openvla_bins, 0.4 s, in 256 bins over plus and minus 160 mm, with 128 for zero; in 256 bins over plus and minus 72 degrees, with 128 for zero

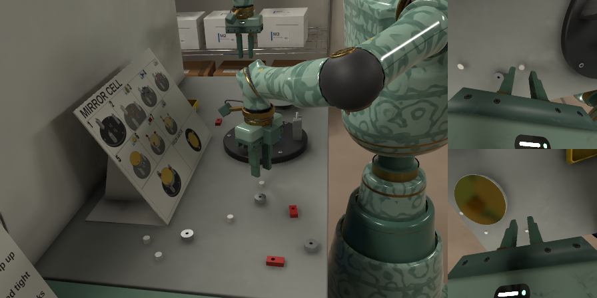R 71 -306 1456, 8 88 47, -96 -6 27, 22. L 86 43 1037, 8 88 47, 69 -39 60, 30. Base. Camera 587, -8 -88 -48

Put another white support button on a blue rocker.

128 128 128 128 128 128 51 128 144 137 128 128 128 69 128 128 128
